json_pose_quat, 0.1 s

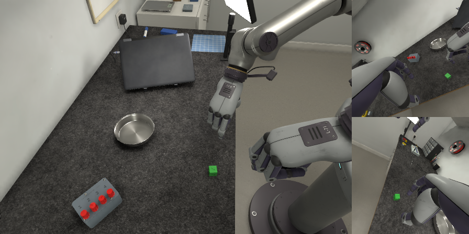R 521 174 153, 0 1 -100, 20 98 1, 26, tips 16 18 137, 25 84 138, 5 36 98, -11 31 89. L 399 361 292, 0 0 -100, -95 -31 0, 24, tips 17 -19 137, 25 -83 138, 6 -36 99, -11 -30 88. Camera 492 614 667, 26 -62 -74, -93 -36 -2
{"right": {"position": [0.521, 0.174, 0.153], "rotation": [0.001, 0.100, 0.995, 0.007], "gripper": 0.026, "thumb": [0.016, 0.018, 0.137], "index": [0.025, 0.084, 0.138], "middle": [0.005, 0.036, 0.098], "ring": [-0.011, 0.031, 0.089]}, "left": {"position": [0.399, 0.361, 0.292], "rotation": [0.001, -0.810, 0.587, 0.000], "gripper": 0.024, "thumb": [0.017, -0.019, 0.137], "index": [0.025, -0.083, 0.138], "middle": [0.006, -0.036, 0.099], "ring": [-0.011, -0.030, 0.088]}}

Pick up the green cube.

{"right": {"position": [0.522, 0.198, 0.131], "rotation": [0.000, 0.022, 1.000, 0.012], "index": [0.026, 0.084, 0.139], "middle": [0.005, 0.037, 0.098]}, "left": {"rotation": [0.000, -0.810, 0.587, 0.000], "index": [0.025, -0.082, 0.139], "middle": [0.005, -0.036, 0.099]}}
